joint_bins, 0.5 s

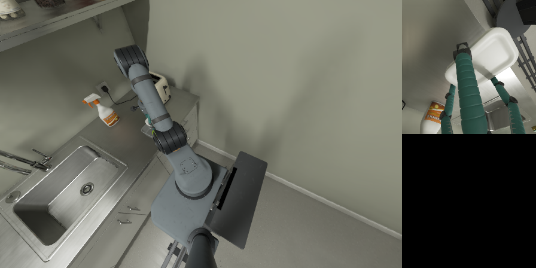R joints 26 4 43 111 -3 27 50, 527 -248 104, 6 0 -100, -100 0 -6, 114. Torso joints 937. Base. Camera -27 108 847, 25 -47 -84, -88 -47 0

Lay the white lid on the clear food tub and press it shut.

127 128 128 128 127 129 130 203 128 128 128 128
